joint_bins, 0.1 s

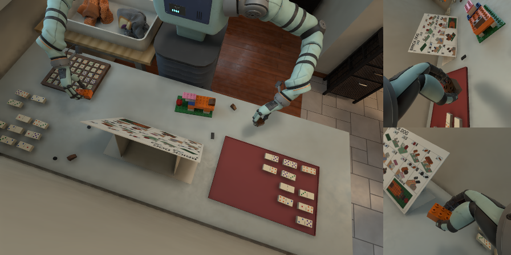R joints 15 72 -16 105 99 -47 22, 480 -328 898, 2 39 -92, 96 23 12, 26, tips 13 19 104, 17 57 105, 4 57 105. L joints -26 64 20 119 102 -56 -37, 348 422 874, 25 11 -96, -64 77 -8, 27, tips 11 -19 104, 17 -57 105, 3 -58 105. Torso joints 247. Base. Camera 777 199 1597, -39 -6 -92, -30 95 6

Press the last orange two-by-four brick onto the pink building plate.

132 127 125 131 135 122 121 36 128 128 128 128 128 128 128 128 128 139 131 119 127 137 125 124 36 128 128 128 128 128 128 128 128 128 128 128 128 128
